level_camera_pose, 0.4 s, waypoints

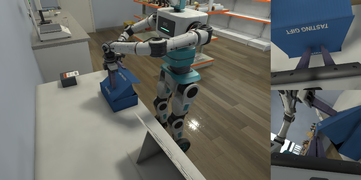R -95 576 1079, 47 0 -89, -29 94 -15, 2. L -160 603 917, 0 100 0, 46 0 -89, 40. Base. Camera 1522, -1 58 81, 100 1 0
R476644520547500411471594485002 L460651479500600500546500411040 B500500500

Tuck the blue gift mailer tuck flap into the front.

R476647519547500412453585476000
